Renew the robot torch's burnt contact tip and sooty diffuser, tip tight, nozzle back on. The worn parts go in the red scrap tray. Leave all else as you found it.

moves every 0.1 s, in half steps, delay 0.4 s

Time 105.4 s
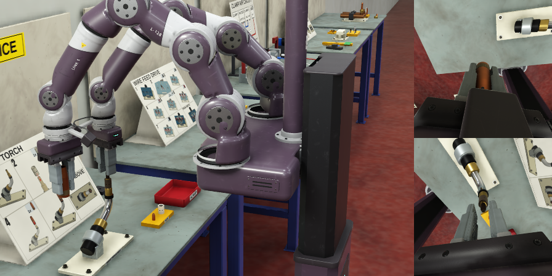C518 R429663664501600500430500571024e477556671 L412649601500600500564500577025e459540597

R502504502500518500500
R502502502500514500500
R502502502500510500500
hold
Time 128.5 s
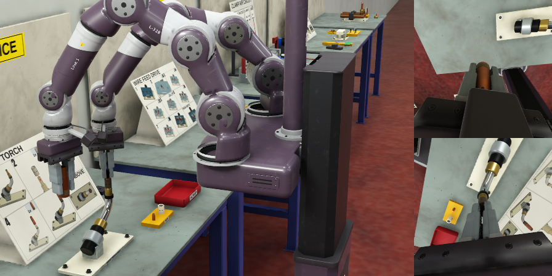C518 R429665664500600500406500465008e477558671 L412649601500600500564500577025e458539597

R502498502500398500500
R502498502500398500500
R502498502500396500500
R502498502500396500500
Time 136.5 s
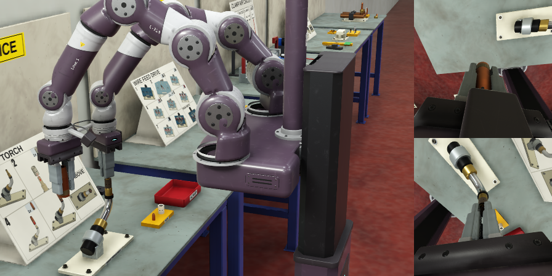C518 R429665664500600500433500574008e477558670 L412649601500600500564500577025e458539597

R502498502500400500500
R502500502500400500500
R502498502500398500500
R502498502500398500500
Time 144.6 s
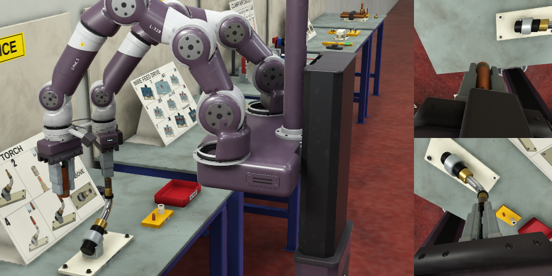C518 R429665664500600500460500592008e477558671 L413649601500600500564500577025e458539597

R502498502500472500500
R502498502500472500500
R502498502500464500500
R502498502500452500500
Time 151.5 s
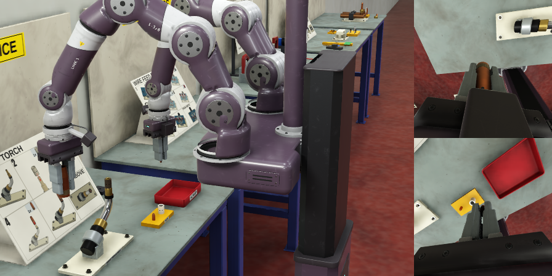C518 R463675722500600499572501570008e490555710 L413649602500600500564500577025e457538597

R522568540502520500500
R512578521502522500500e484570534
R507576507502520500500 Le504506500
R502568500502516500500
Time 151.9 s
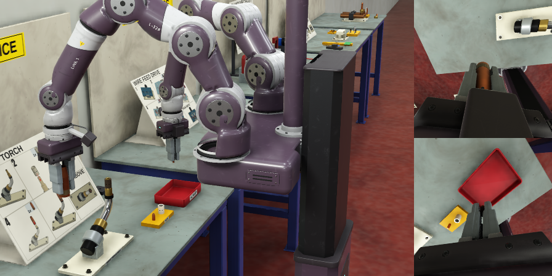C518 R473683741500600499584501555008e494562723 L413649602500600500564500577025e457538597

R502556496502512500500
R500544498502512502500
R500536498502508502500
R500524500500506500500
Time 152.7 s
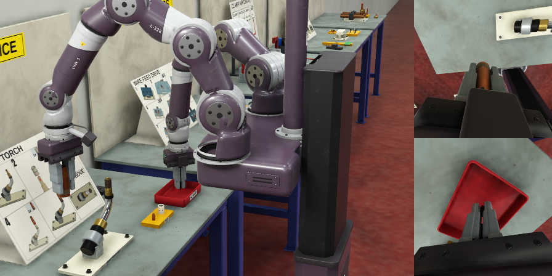C518 R476710747500600500594500533008e491586731 L413649602500600500564500577025e458539597

hold
hold
R500498498
hold
hold
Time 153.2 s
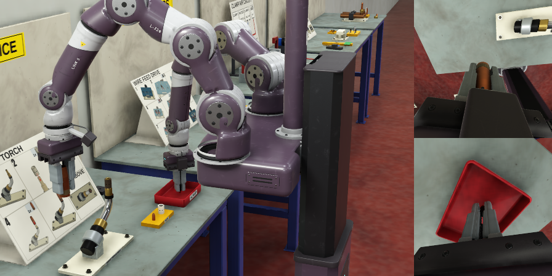C518 R476712747501600500595500532008e491588732 L413649602500600500564500577025e458539597

R502498498
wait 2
R502502500
R502506500
R502506500
hold
R502500500
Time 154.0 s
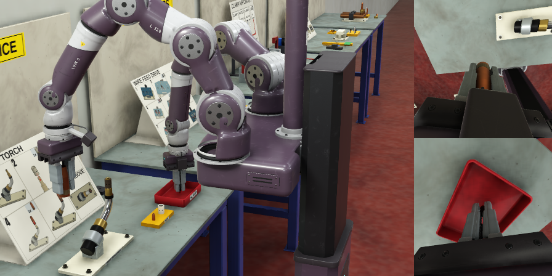C518 R476712746501600500595500532008e491588731 L413649602500600500564500577025e458539597

hold
hold
R502498498500500502527
hold
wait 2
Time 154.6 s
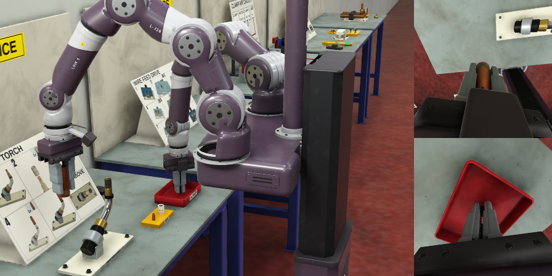C518 R476713747500600500595500532008e491589732 L413649602500600500564500577025e458539597

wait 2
R500488500 Le506508499
R500474500
R502460500
R502450502
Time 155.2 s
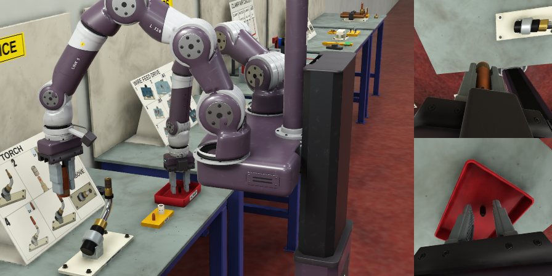C518 R476713746500600500595500532035e491589732 L413649602500600500564500577025e458539597

R502440500
R498428496
R492418481500500498500
R482414464
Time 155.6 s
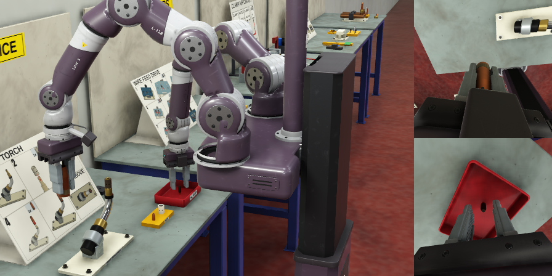C518 R476708747499600500595500532035e492584731 L413649602500600500564500577025e459540597

R472428443
R464446425
R459458416
R457464414
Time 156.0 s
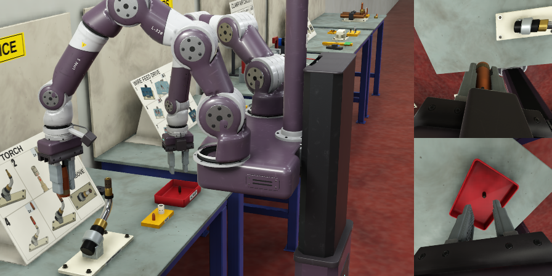C518 R475696746499600500595500532035e493571727 L413649602500600500564500577025e459540597

R457466414
R457466414
R457464414
R454462412
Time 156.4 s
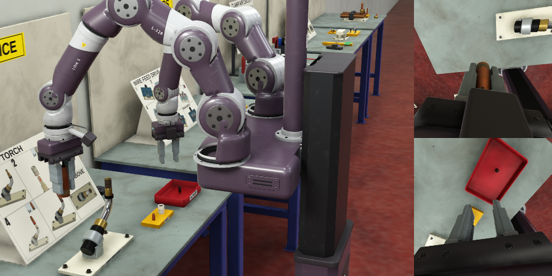C518 R467680731500600501595499532035e491559714 L413649602500600500564500577025e459540597

R454462412
R456462412
R457464414
R455466414
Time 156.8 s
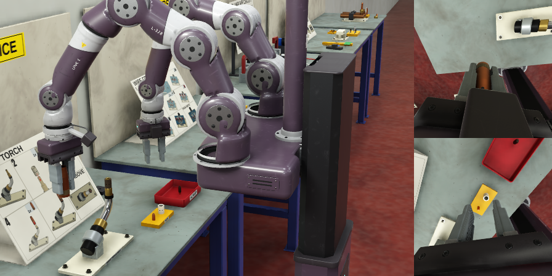C518 R457673712500600501595499532035e487553700 L413649602500600500564500577025e459540597

R454468412
R454474412
R457486420
R462498430
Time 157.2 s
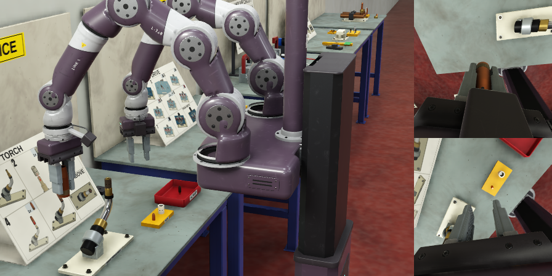C518 R448666696500600501595499532035e486550687 L412649602500600500564500577025e459540597

R468504443
R473504455
R480504466
R485502475
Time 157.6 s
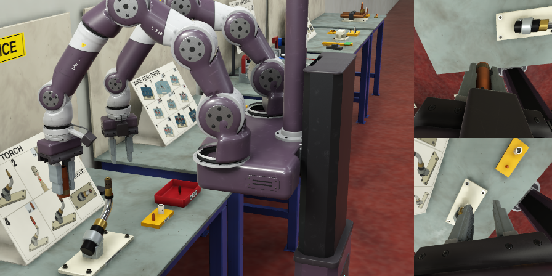C518 R437660676501600501595499532035e483550677 L412649601500600500564500577025e459540597

R493506489
R498512498
R502524502
R502530504
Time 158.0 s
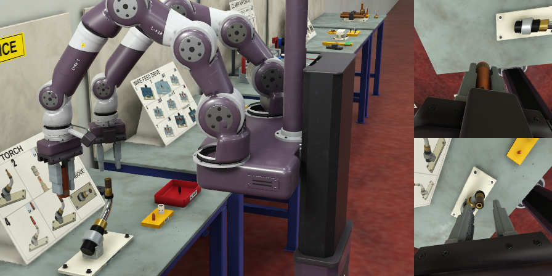C518 R430661665501600501595499532035e480555671 L412649601500600500564500577025e459540597

R502532502
R502532500
R504524502
R504516502
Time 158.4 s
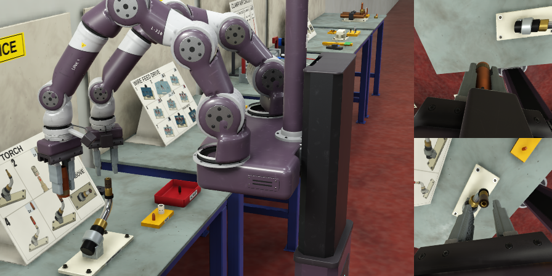C518 R429664664501600500595499532035e478558670 L413649601500600500564500577025e459540597

R504508502
hold
hold
hold
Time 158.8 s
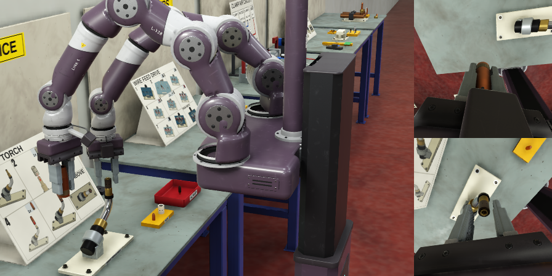C518 R429671664501600500595499532035e475562670 L412649601500600500564500577025e459540597

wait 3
R504498504
hold
R502498502
hold
R502498500500500500495
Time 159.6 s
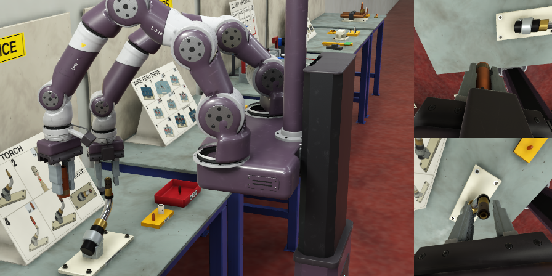C518 R429672664500600500595500532035e475563670 L412649601500600500564500577025e459540597

hold
hold
hold
hold
R504498502500500502495
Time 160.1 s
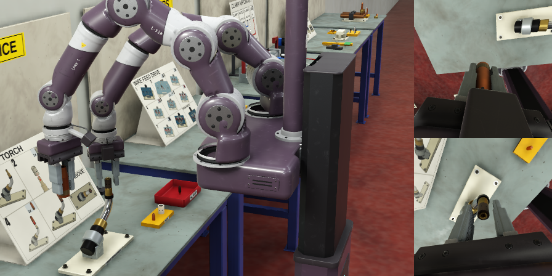C518 R429672664500600500595500532035e475563670 L412649601500600500564500577025e459540597

R504498502500500502495
R502498502500500500495
R502498502500500500495
R502498502500500500495
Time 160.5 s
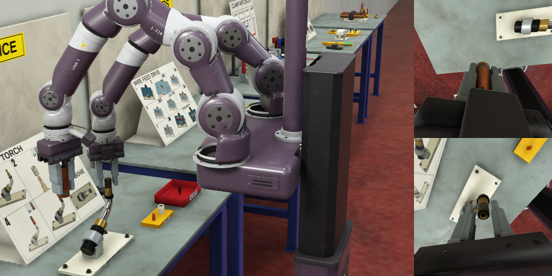C518 R429672664500600500595499532030e475563670 L412649601500600500564500577025e459540597

R502498502500500500495
hold
hold
R502498500500500500495
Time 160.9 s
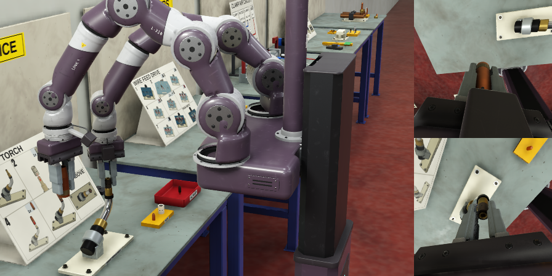C518 R429672664500600500595500532020e475563670 L412649601500600500564500577025e459540597

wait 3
R502496502
R502492502
R502492502
R502494502
hold
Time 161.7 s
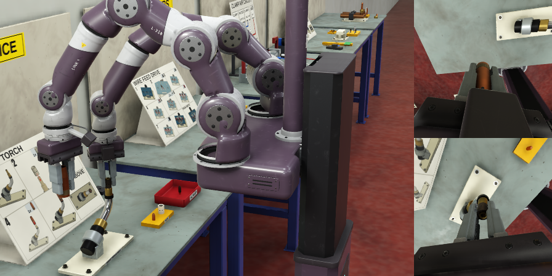C518 R429672664500600500595499532018e475563670 L412649602500600500564500577025e459540597

hold
hold
R502494502
R502488500
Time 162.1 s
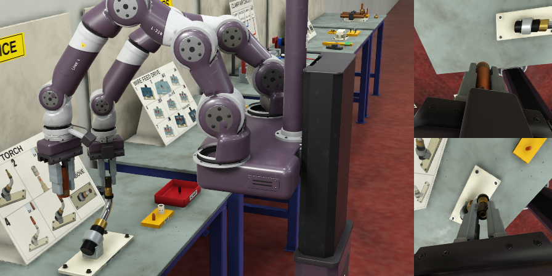C518 R429671664500600500595499532018e475562670 L412649601500600500564500577025e459540597

R502482500
R504478500
R504476500
R502476500
R502480500
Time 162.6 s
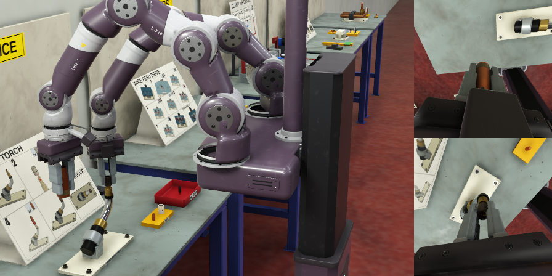C518 R429670664500600500595499532018e476561670 L412649601500600500564500577025e459540597

R502486502
R502492502
hold
hold
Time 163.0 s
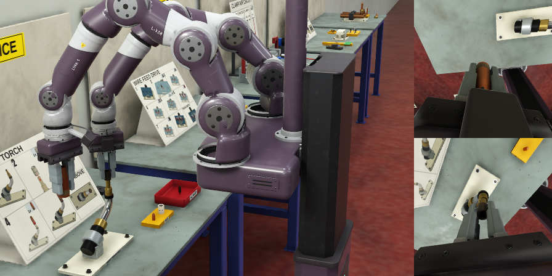C518 R429665664500600500595500532018e478558670 L412649601500600500564500577025e459540597

R504488500
R504478504
R512478515
R520484532
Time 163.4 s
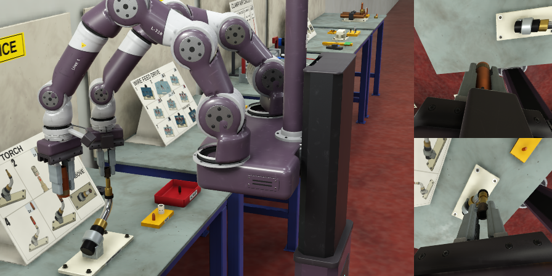C518 R429664664500600500595500532018e478557670 L412649601500600500564500577025e459540597

R529498549
R537512560
R544522574
R547524581
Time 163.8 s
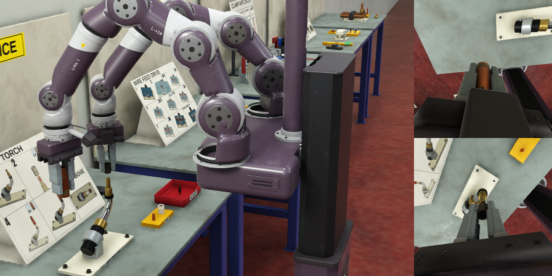C518 R429661664500600500595500532018e480555671 L412649601500600500564500577025e459540597

R547526585
R548528587
R549528585
R553528585
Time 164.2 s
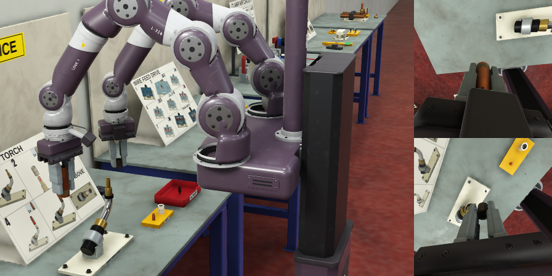C518 R437663678500600500595500532018e482552678 L412649602500600500564500577025e459540597

R553528583
R551528581
R551530581
R551532583
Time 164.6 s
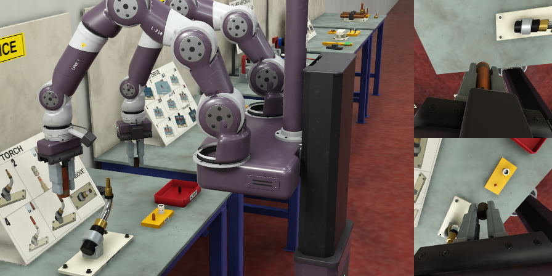C518 R447669696500600500595500532018e484553690 L412649602500600500564500577025e459540597

R551532581
R549534577
R541548568
R532564557
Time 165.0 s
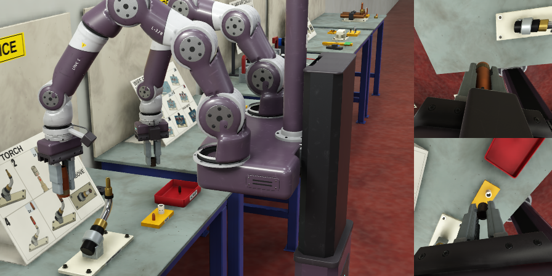C518 R459676714500600500595500532018e487555702 L413649602500600500564500577025e459540597

R518572534 L502498500
R507572513
R500562502
R500552498
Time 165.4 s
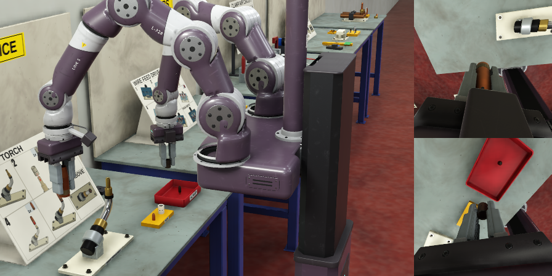C518 R468683729500600499595500532018e490562716 L413649602500600500564500577025e459540597

R500538498
R502528500
R502526500
R502528502
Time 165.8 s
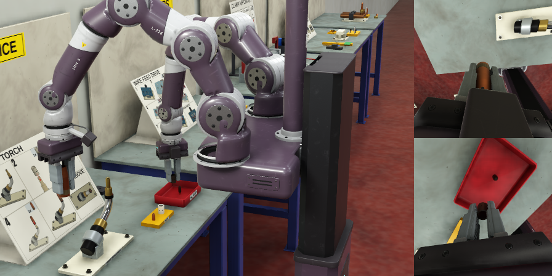C518 R471700735501600500595499532018e488576722 L413649602500600500564500577025e459540597

R502530500
R502528500
R502516500
hold
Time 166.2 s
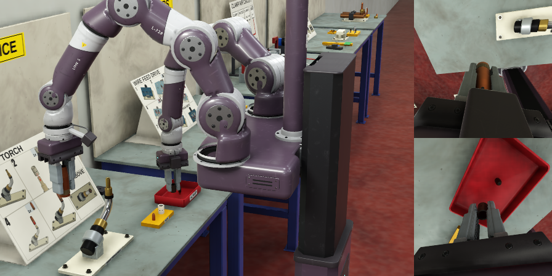C518 R471707735500600500595500532018e486583723 L413649602500600500564500577025e459540597

hold
hold
hold
R500498498
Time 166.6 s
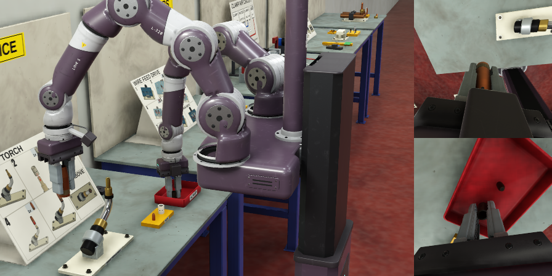C518 R471713735501600500595499532018e485588724 L413649602500600500564500577025e459540597

hold
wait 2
R502500498500500500518
hold
R502500500
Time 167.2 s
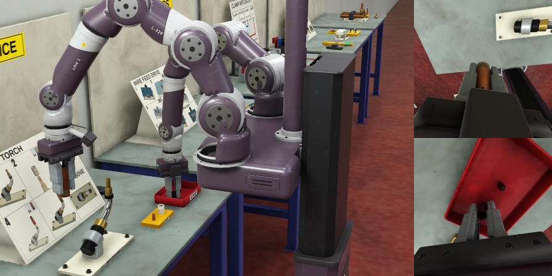C518 R471713735500600500595500532018e485588724 L413649602500600500564500577025e459540597

hold
hold
hold
R502488500
R502476500
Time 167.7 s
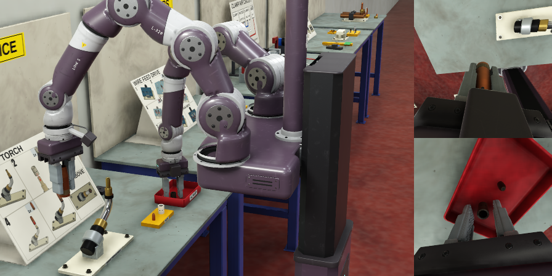C518 R471714735500600500595499532036e485589724 L413649602500600500564500577025e459540597

R502464498
R502454496
R497444488
R493444475
R489462453
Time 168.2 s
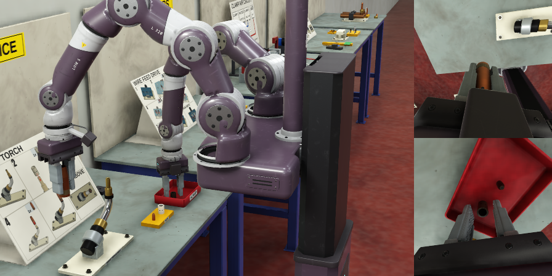C518 R471711735500600500595500532036e486586724 L413649602500600500564500577025e459540597

R483482435
R482494429
R485498431
R483498431
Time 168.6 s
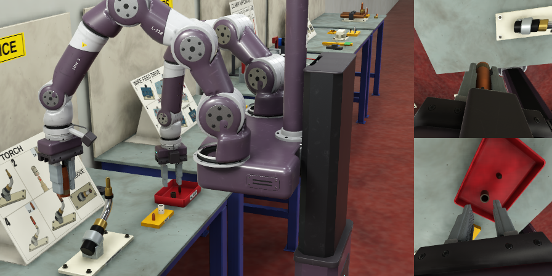C518 R470700733500600501595500532036e486576720 L413649602500600500564500577025e459540597

R483500431
R488512445
R494522462
R498526480
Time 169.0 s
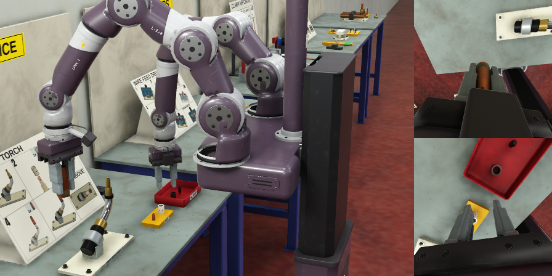C518 R466698720500600501595499532036e482573710 L413649602500600500564500577025e459540597

R500524496
R502520500
R502514500
R504516500
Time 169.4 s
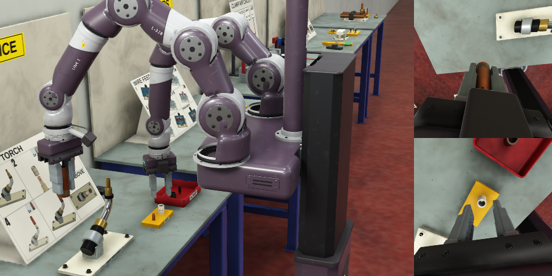C518 R463700707501600501595499532036e478575701 L413649602500600500564500577025e459540597

R502520500
R502524502
R502522502
R502518502
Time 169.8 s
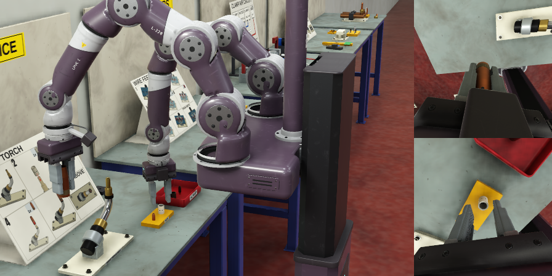C518 R462705706501600500595499532036e476579701 L413649602500600500564500577025e459540597

R502512500
hold
R502500500
hold
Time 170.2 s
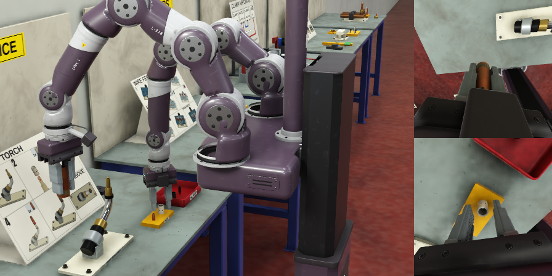C518 R463710706501600500595499532036e475584702 L413649602500600500564500577025e459540597

hold
R502498500500500500495
hold
R502498500500500502495
hold
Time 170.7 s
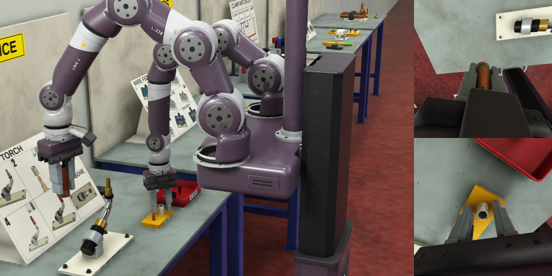C518 R463712706500600500595499532036e475586702 L413649602500600500564500577025e459540597

R502498502500500500495
hold
R502498500500500500495
hold
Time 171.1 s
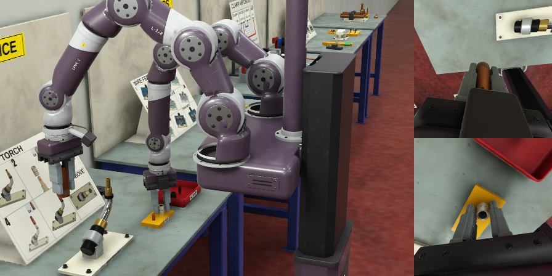C518 R463712706500600500595500532026e475586702 L413649602500600500564500577025e459540597

R502498500500500500495
hold
hold
hold
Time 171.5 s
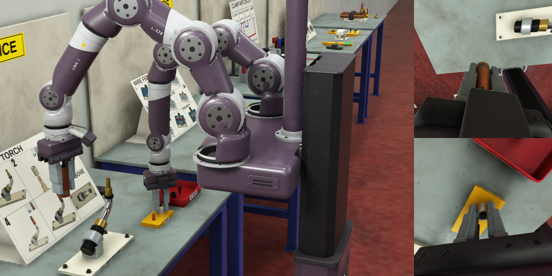C518 R463712706500600500595500532018e475586702 L413649602500600500564500577025e459540597

R502496500
R502492498
R502488498
R502484500
R502480500
R502476500
R502472500
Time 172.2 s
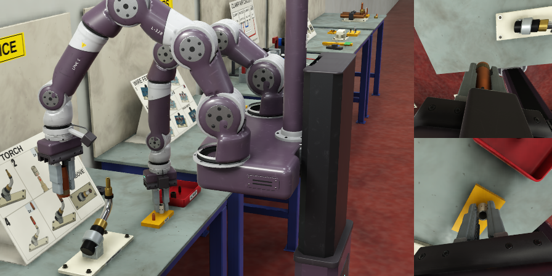C518 R462711706500600500595500532018e475585702 L413649602500600500564500577025e459540597

R502472500
R502474500
R500474500
R502466500
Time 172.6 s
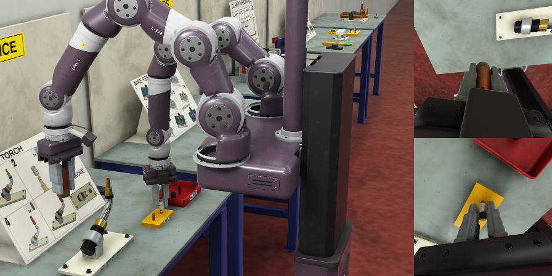C518 R462707706500600500595500532018e476581701 L413649602500600500564500577025e459540597

R502456500
R498444496
R491436489
R477430476
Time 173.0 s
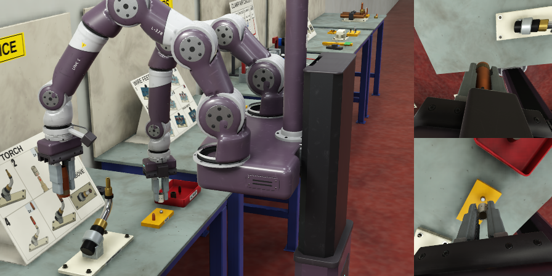C518 R462702706500600500595500532018e477576701 L413649602500600500564500577025e459540597

R468428463
R463430452
R462434448
R460436448
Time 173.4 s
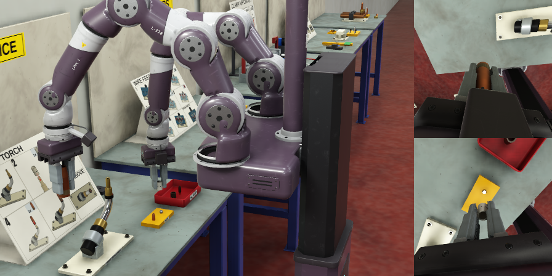C518 R461690705499600501595500532018e481565699 L413649602500600500564500577025e459540597

R458436448
R456438446
R456442442
R453456437
